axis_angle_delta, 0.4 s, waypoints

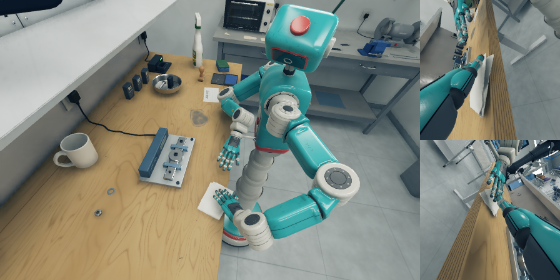R 168 198 997, 15 27 -95, 15 95 29, 20, tips 37 69 49, 18 96 63, 3 101 67, -12 97 63, -27 81 56. L 151 377 979, 21 -5 -98, -43 89 -14, 19, tips 37 -69 49, 18 -95 64, 3 -101 67, -12 -97 63, -26 -81 56. Camera 201 623 1550, 7 -68 -73, -98 -17 6

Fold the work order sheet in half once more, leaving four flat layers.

right position: 0.0 0.0 0.0; gripper: 2.0; thumb: 0.0 0.0 0.1; index: 0.0 0.0 0.0; middle: 0.0 0.0 0.0; ring: 0.0 0.0 0.1; little: 0.0 0.0 0.0
left position: 0.0 -0.1 -1.7; rotation: 0.59 -0.59 -0.55 0.5; gripper: 1.9; thumb: -0.1 0.0 0.0; index: 0.0 0.0 0.0; middle: 0.0 0.0 0.0; ring: 0.0 0.0 0.0; little: 0.0 0.0 0.0
